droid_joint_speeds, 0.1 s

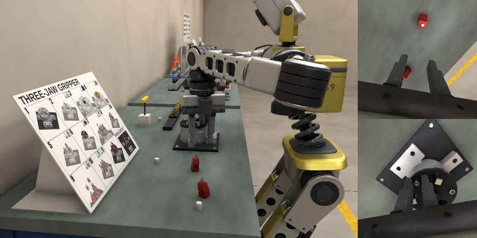R joints 86 18 -84 119 -90 96 -47, 308 -12 945, 0 0 -100, 54 84 0, 15. L joints 119 82 -108 135 -80 95 -20, 296 300 980, 0 0 -100, -95 -30 0, 36. Torso joints 385. Base. Camera 242 1135 1257, 13 -96 -26, -99 -13 0

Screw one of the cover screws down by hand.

[0.00, 0.00, 0.00, 0.00, 0.00, 0.00, -1.97, 0.86, 0.00, 0.00, 0.00, 0.00, 0.00, 0.00, 0.00, 0.67, 0.000, 0.000, 0.000, 0.00]
